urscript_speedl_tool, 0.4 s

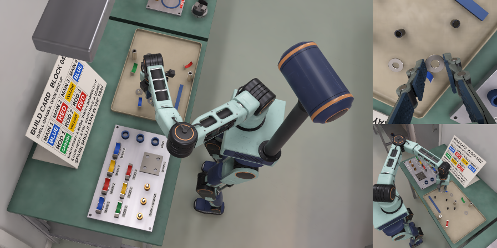R 5 1563 840, 0 100 0, 60 0 -80, 32. Base. Camera 1641, 9 90 42, 100 -10 0

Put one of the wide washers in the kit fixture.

speedl(in_tool([-0.063, 0.075, -0.068, 0.00, 0.00, 0.00]), a=5)
rq_move(214)
set_base([0.000, 0.000, 0.000])
